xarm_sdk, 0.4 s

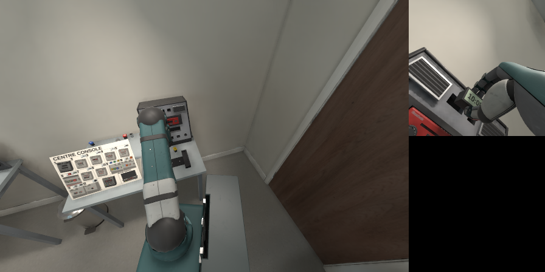R 294 -674 334, 27 -90 -33, 13 -31 94, 25, tips 14 26 124, 21 65 125, 4 66 125. Base. Head -86 45. Camera -55 91 902, 4 -71 -70, -100 -6 0
arm.set_servo_cartesian([294.3, -673.7, 334.2, 109.3, 1.7, 17.5])
arm.set_gripper_position(218)
arm.move_thumb(13.7, 26.0, 124.1)
arm.move_index(20.6, 65.0, 125.0)
arm.move_middle(4.4, 66.2, 125.4)
base.move(0.0, 0.0, 0.0)
head.move(-86.5, 44.5)

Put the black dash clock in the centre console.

arm.set_servo_cartesian([302.7, -687.2, 333.6, 107.7, 1.7, 17.6])
arm.set_gripper_position(89)
arm.move_thumb(16.2, 47.9, 117.9)
arm.move_index(20.2, 51.5, 120.8)
arm.move_middle(4.0, 58.4, 122.8)
base.move(-0.1, 0.0, 0.0)
head.move(-86.4, 44.5)
